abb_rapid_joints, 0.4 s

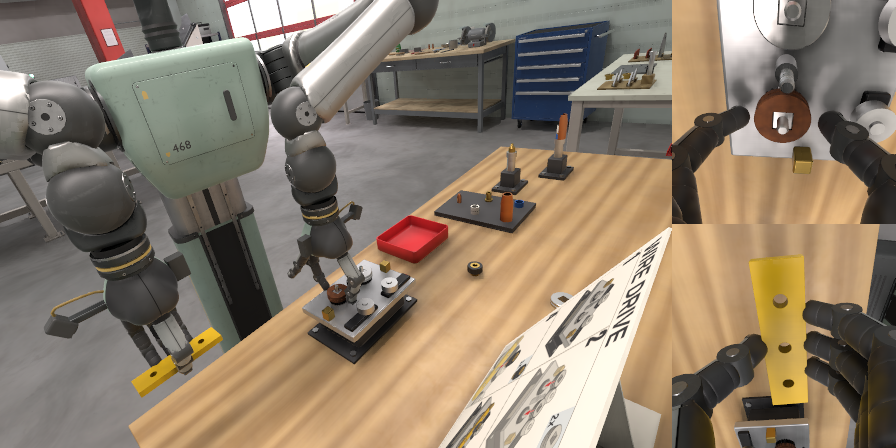R joints 124 42 -127 122 -66 14 -24, 453 -220 154, 0 0 -100, -99 -16 0, 24, tips 0 -21 144, 23 21 146, 0 21 146, -23 21 146. L joints 108 17 -116 116 -64 7 16, 429 53 88, 0 0 -100, 99 16 0, 48, tips 0 34 145, 23 -103 129, 0 -32 147, -23 -100 131. Torso joints 760. Base. Camera 897 -206 497, -76 46 -46, 58 79 -17
T_ROB_R: MoveAbsJ [124.2,41.8,-126.6,122.4,-66.5,14.3,-23.6], vmax, fine, tool0;
T_ROB_R: g_MoveTo 23.6;
T_ROB_R: Set_thumb [0.0,-20.5,144.2];
T_ROB_R: Set_index [23.0,20.6,146.0];
T_ROB_R: Set_middle [0.0,20.8,146.0];
T_ROB_R: Set_ring [-23.0,20.9,146.2];
T_ROB_L: MoveAbsJ [107.8,17.1,-115.9,115.7,-64.4,6.5,15.5], vmax, fine, tool0;
T_ROB_L: g_MoveTo 48.1;
T_ROB_L: Set_thumb [0.0,33.8,145.3];
T_ROB_L: Set_index [23.0,-102.7,128.9];
T_ROB_L: Set_middle [0.0,-31.9,146.6];
T_ROB_L: Set_ring [-23.0,-100.2,131.3];
Set_torso [760.4];
Set_base [0.0,0.0,0.0];

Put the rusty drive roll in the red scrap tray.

T_ROB_R: g_MoveTo 9.0;
T_ROB_R: Set_thumb [0.0,8.6,130.2];
T_ROB_R: Set_index [23.0,2.8,139.1];
T_ROB_R: Set_middle [0.0,2.9,139.1];
T_ROB_R: Set_ring [-23.0,2.1,139.2];
T_ROB_L: MoveAbsJ [107.5,17.1,-116.1,115.7,-64.3,6.1,15.4], vmax, fine, tool0;
T_ROB_L: g_MoveTo 38.9;
T_ROB_L: Set_thumb [0.0,27.8,145.3];
T_ROB_L: Set_index [23.0,-102.3,128.4];
T_ROB_L: Set_middle [0.0,-27.0,146.6];
T_ROB_L: Set_ring [-23.0,-102.9,128.6];
